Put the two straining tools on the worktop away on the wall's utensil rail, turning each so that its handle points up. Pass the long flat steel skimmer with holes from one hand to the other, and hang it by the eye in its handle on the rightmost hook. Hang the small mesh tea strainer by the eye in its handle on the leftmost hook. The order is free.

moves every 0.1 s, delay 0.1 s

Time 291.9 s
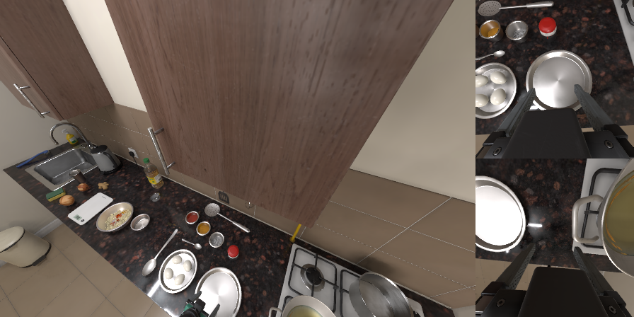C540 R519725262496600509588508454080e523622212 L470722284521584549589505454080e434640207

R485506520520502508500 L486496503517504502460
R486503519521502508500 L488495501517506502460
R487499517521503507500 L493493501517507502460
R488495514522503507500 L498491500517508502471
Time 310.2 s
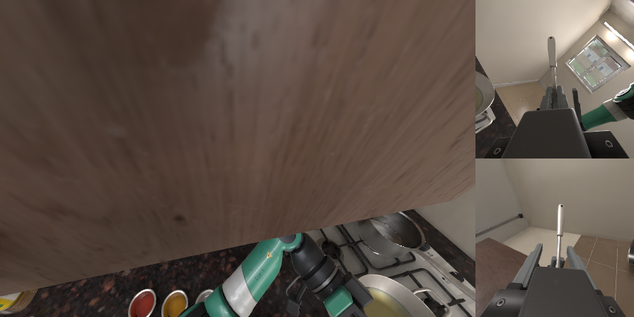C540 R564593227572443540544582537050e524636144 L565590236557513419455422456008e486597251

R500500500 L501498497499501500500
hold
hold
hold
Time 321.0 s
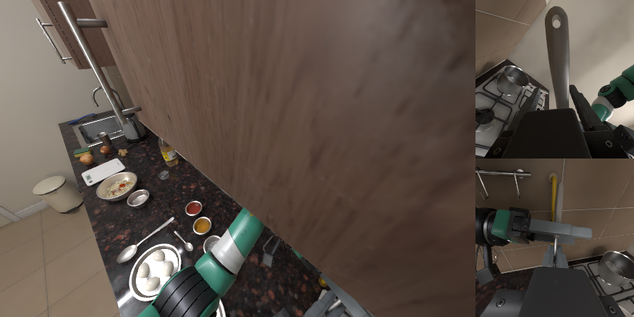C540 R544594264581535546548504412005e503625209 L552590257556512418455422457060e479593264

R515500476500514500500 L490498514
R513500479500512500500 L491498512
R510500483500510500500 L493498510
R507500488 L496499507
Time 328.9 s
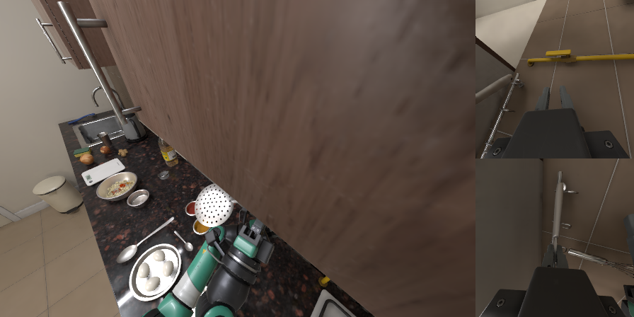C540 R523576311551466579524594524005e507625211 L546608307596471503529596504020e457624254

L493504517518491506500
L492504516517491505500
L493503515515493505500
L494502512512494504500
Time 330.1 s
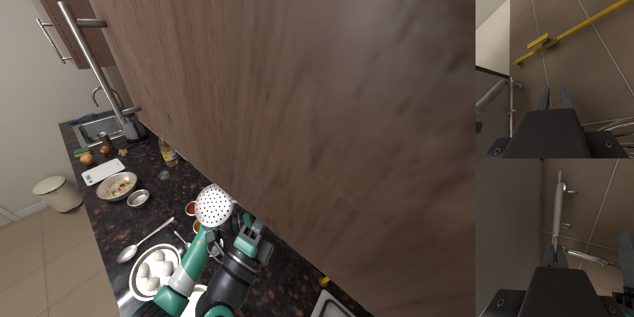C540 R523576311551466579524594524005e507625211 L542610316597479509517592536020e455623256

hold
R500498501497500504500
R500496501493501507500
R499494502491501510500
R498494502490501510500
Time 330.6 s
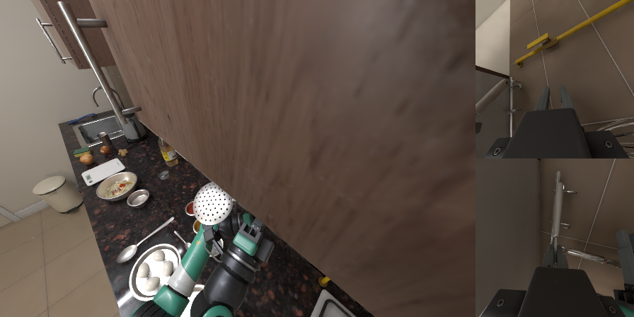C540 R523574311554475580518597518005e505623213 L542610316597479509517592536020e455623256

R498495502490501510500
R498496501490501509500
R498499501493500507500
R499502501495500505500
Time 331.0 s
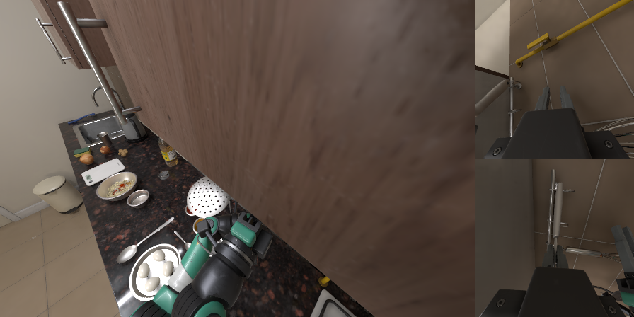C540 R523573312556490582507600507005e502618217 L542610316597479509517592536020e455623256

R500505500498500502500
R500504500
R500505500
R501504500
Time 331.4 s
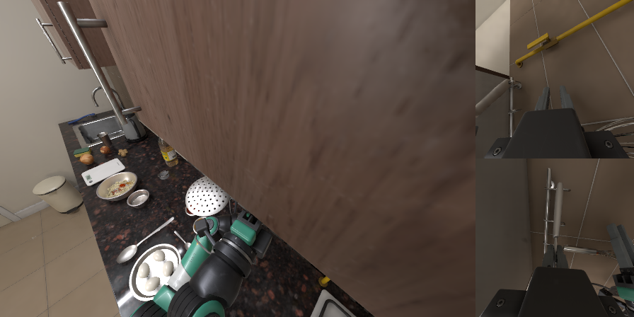C540 R523575312557493582505600505005e502618217 L542610316597479509517592536020e455623256

R501505500
R501504500
R500505501
R500504501
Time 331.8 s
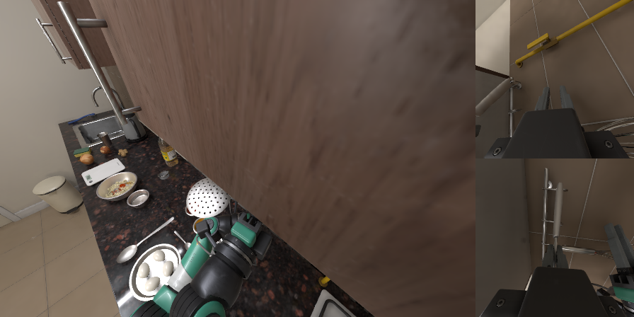C540 R523576312557493582505600505005e503619216 L542610316597479509517592536020e455623256

R500503500
R500501500
hold
hold
hold
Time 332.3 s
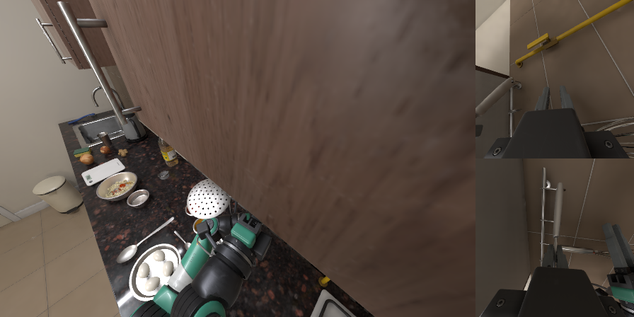C540 R523577312557493582505600505005e503619216 L542610316597479509517592536020e455623256

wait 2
L487502496498500494500
L474504492496500488500
L463504491495500483500
L460501494495498480520
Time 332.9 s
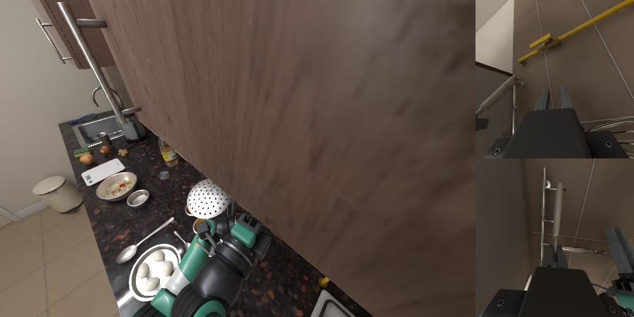C540 R523577312557493582505600505005e503619216 L537611314595471510524591533020e452627253

L458497498495496478500
L456494501495495478500
L454491503496493478500
L453489506496492478500
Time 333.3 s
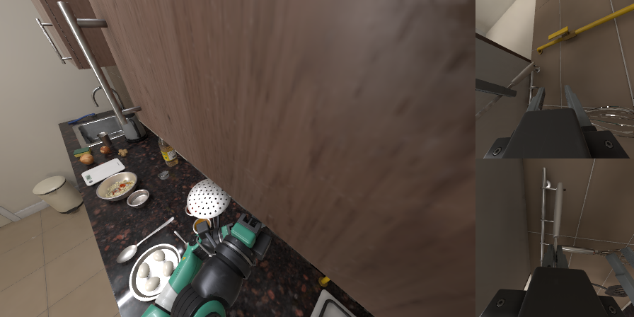C540 R523577312557493582505600505005e503619216 L522610313584449517546584530040e447631247

L452489508496491479500
L451489510497490479500
L449489511497489479500
L448490511497489479500
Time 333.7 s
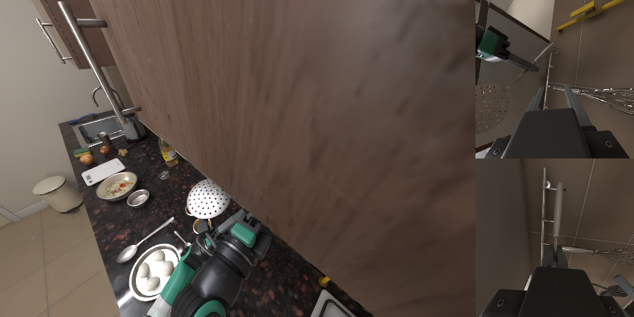C540 R523577312557493582505600505005e503619216 L504606316566430528562571533040e444634244

L447491512496488479500
L447492512496488480500
L446493512496488480500
R500500500 L445494511497488480500
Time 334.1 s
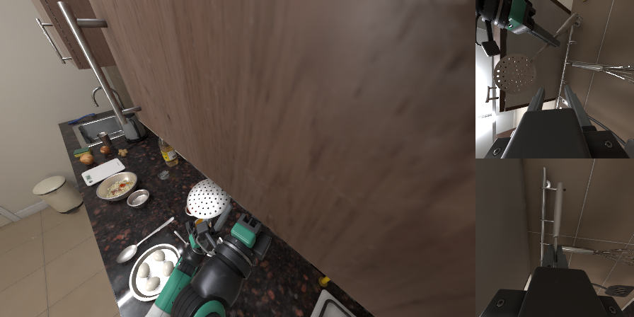C540 R523577312557493582505600505005e503619216 L486603320542418539573556539040e443636241

R500504500504500497500 L444496511497487480500
R501508500507499493500 L444498510496487480500
R501512499510499490500 L444500509496487480500
R501512499510499489500 L445501508496488479500
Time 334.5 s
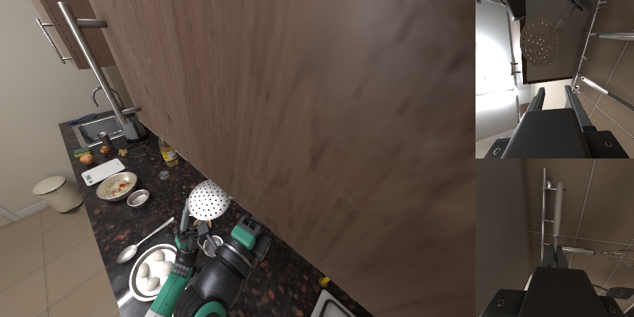C540 R523579312556486582510599510005e504623213 L466602324515413547577540549040e441637240

R500512499510498489500 L444503508497488479500
R501512500510497489500 L445505507497488479500
R502512500510497489500 L445507505497488480500
R502511499510497489500 L447509504496488479500
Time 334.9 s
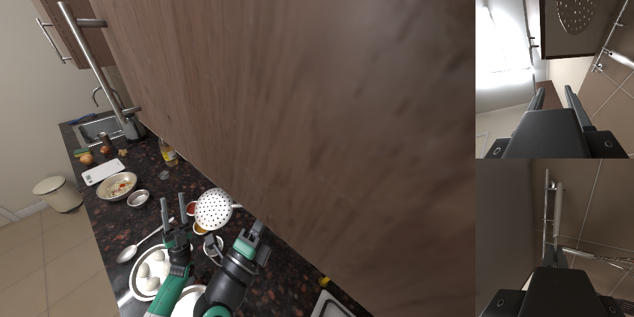C540 R523583312551468580523594523005e508628208 L446603326486415551577523559040e441636240

R502511499509496489500 L447511503496489479500
R503512498508495489500 L449513502497489479500
R504512498507495488500 L450515501497489479500
R505512498507494488500 L452516500497489479500
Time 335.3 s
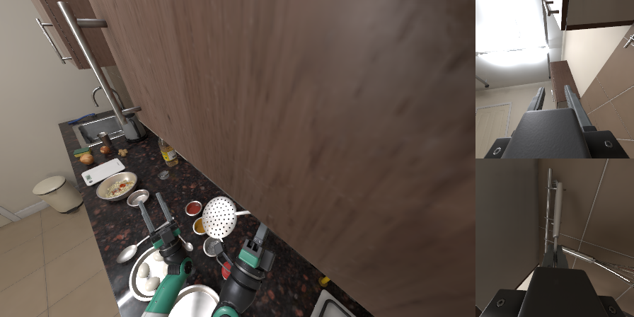C540 R524587311541453578534587535005e513631205 L427607327459424550572507569040e440636240

R505512498506494488500 L454517499497490478500
R505512497506494488500 L456519498498490478500
R505512497506494488500 L458521498498491478500
R505512497506494487500 L460522498498491478500
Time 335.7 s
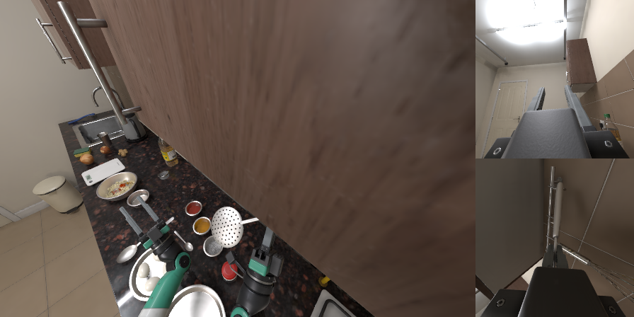C540 R526592310528442576544578544005e517632203 L410614326435439546563491577040e440636241

R506513496505493486500 L462524496498491478500
R509513495504492485500 L465525496498491478500
R511514495502492484500 L468527495498491478500
R512515495501492483500 L470527495498492478500
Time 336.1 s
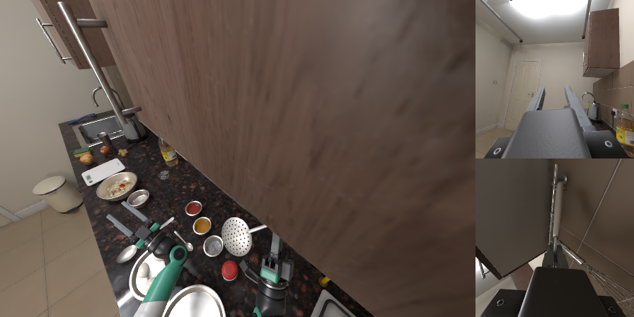C540 R529597309510434574553567552005e523633202 L397623325417460539550478584040e439635243

R513516495501492482500 L473528495499492478500
R514516495500492482500 L475528494499492478500
R515515496500493482500 L478529494498492477500
R516514497500494482500 L479529493498493477500
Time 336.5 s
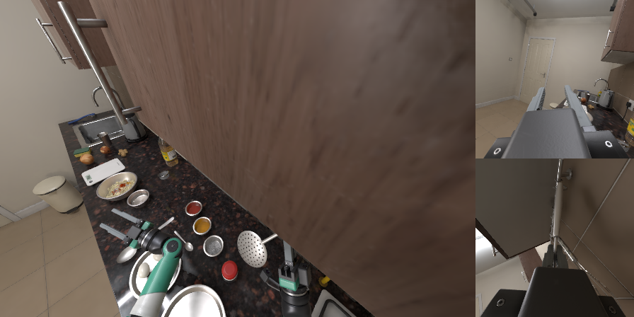C540 R534602307488434574561554558005e531632203 L387633323406485530534468589040e438634246

R517513497499495482500 L481529492498493478500
R518512498499495482500 L483529491497493478500
R518511498498496483500 L486529490497493478500
R518509499498497484500 L487529489496493478500
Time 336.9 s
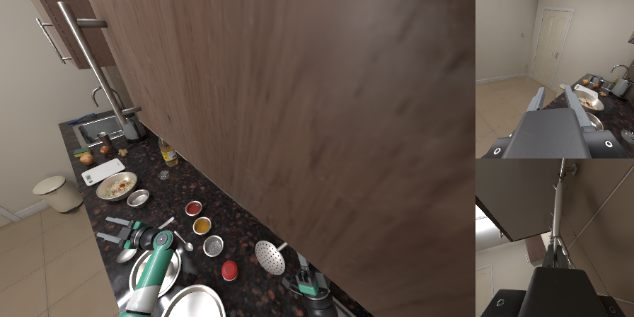C540 R540607306469439573568539562005e540627207 L380643320403512522516464592040e436633247

R517507500498499485500 L489529488495493478500
R515506500499500487500 L489528486495493479500
R510504500499500492500 L491526484494493479500
R505502500500500496500 L492524482493494480500
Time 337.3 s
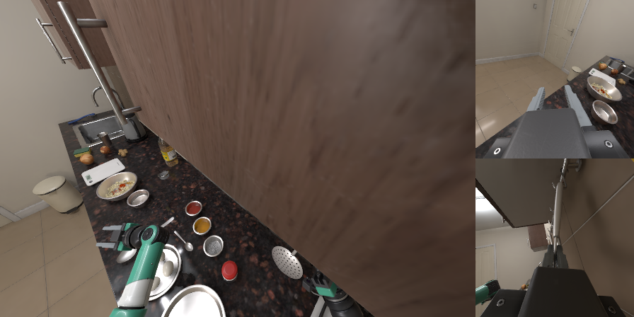C540 R546610305457447573573528563005e547623210 L376653315408538512499467594040e433632248

L494522481493495481500
L495520483494496484500
L497513488496498489500
hold
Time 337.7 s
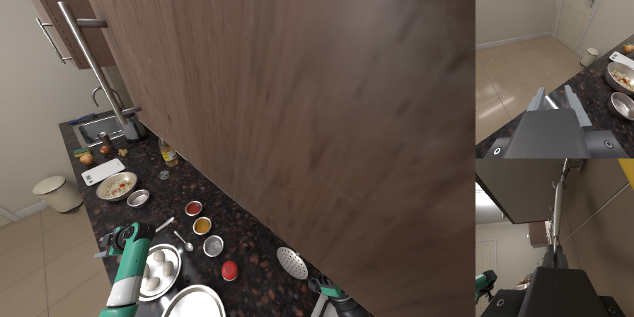C540 R546610305456448573573526563005e548622210 L374661309419558503487476596040e430632248

hold
hold
R500500500500500500514
R500500500500500500509
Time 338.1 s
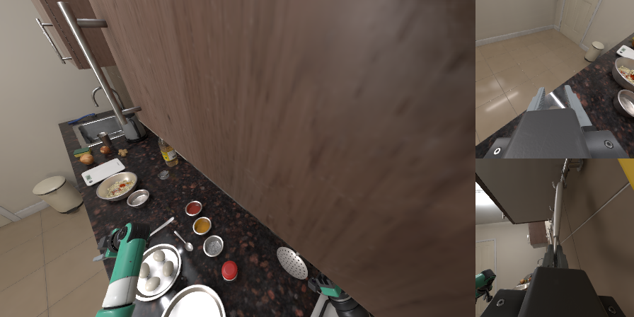C540 R546610305456448573573526563005e548622210 L373662308421561502486478596040e430633248

hold
hold
R500500500500500501516
hold
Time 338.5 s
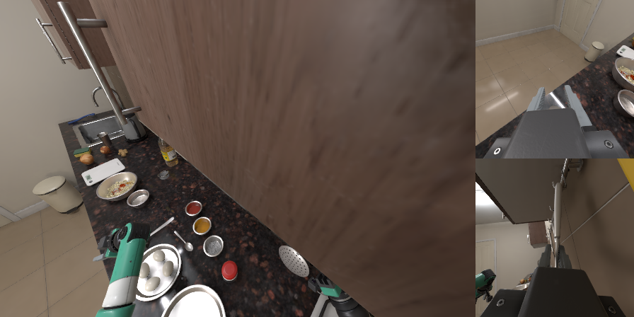C540 R546610305456448573573527563018e548622210 L373662308420561502486478596040e430633248

hold
hold
R500500500500500500518
hold
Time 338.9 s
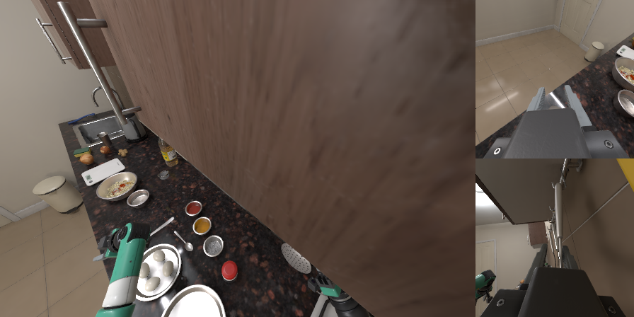C540 R546610305456448573573527563044e548622210 L373662308420561502486478596040e430633248

hold
hold
R500500500500500500518
hold
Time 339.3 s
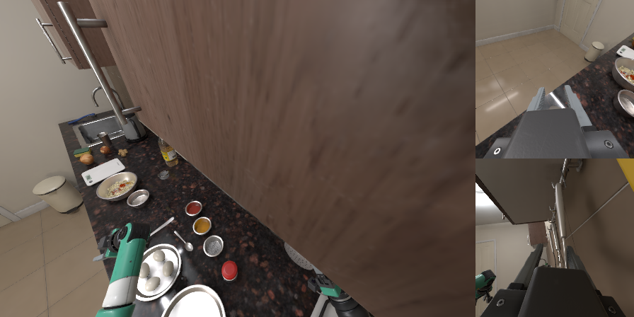C540 R546610306456448573573527563062e548622210 L373662308420561502486478596040e430633248

hold
hold
R500500500500500500514
hold
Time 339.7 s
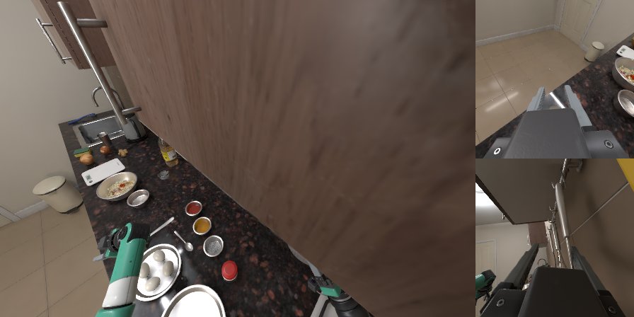C540 R546610306456448573573527563079e548622210 L373662308420561502486478596040e430633248

hold
hold
R501500500500501500500
R504500499500506500500
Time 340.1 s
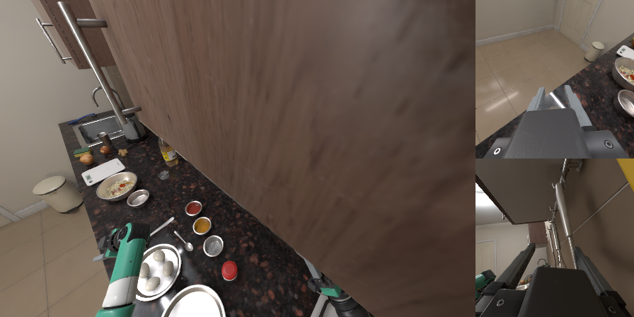C540 R547610306456448574573527562080e548622210 L373662308420561502486478596040e430633248

R508500496500511500500
R508500491500515500500
R507499486500518500500
R504497482500519500500
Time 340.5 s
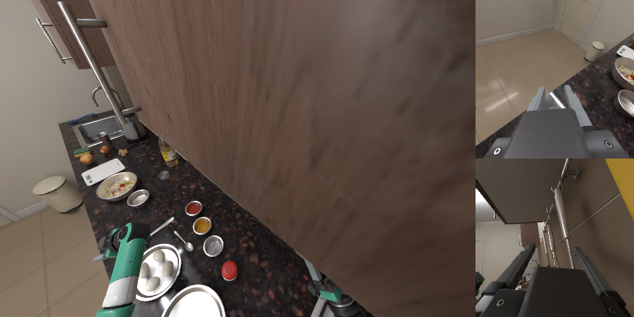C540 R549610303469448580583527550080e542631201 L374662308420561502486478596040e430633248

R500495478500518500500
R494492474501517500500
R488488471501515500500
R482485471501511500500
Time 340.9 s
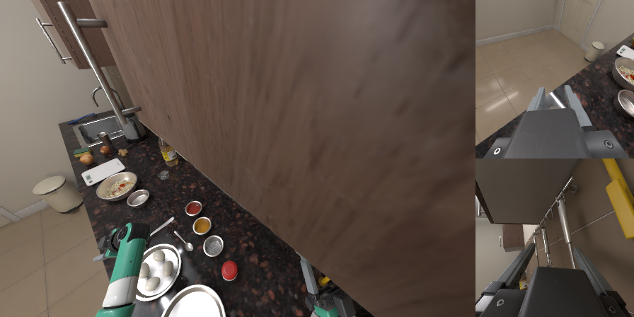C540 R548608295486449585591527531080e532639186 L373662308420561502486478596040e430633248

R480484471500507500500
R482488466500505499500
R485493458499505499480
R491501451499506498500
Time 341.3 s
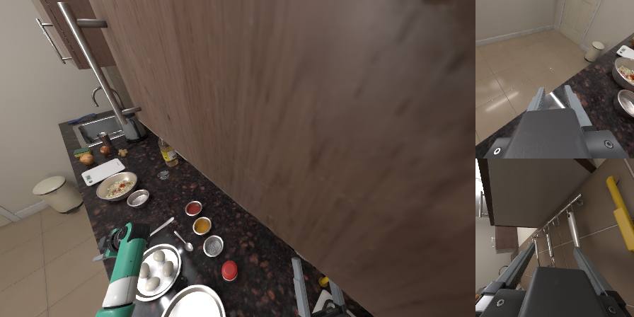C540 R541604282493450586594526523080e525643172 L373662308420561502486478596040e430633248

R497506446498508496500
R501505442499509495500
R503499440500510494500
R504487442503510493500
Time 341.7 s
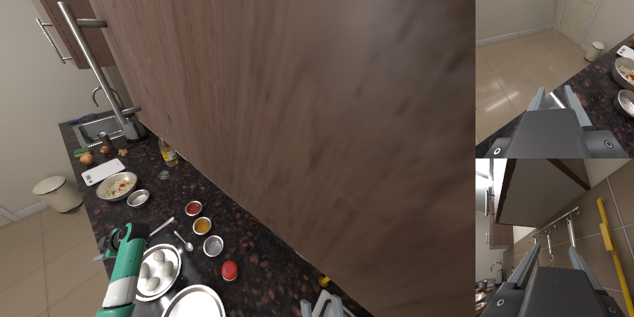C540 R541605262500452588597522512060e517642152 L373662308420561502486478596040e430632248

R508476446505511492500
R513463455509511490500
R519455464513512489500
R525451476516511490500
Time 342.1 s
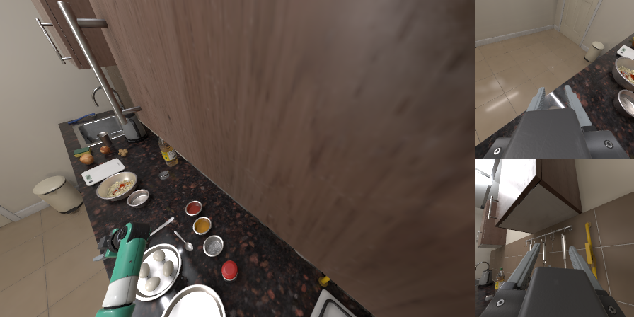C540 R545594245506445583599510500060e509639143 L373662308420561502486478596040e430632248

R529451484517510492500
R531453489516509494500
R530458491515508496500
R521472494
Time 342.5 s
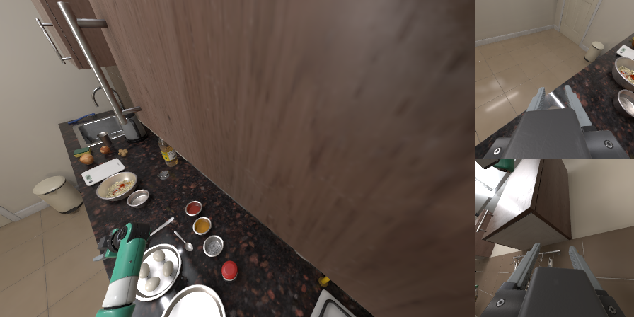C540 R555578240509429570599503490060e513642153 L373662308420561502486478596040e430633248

R510487497505503500500
R503496499
hold
hold
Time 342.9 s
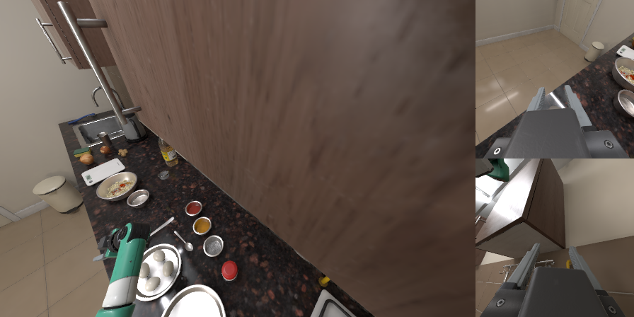C540 R557574240511426567599503487060e515642155 L373662308420561502486478596040e430633248

hold
B500503498
B500510495
B500517492
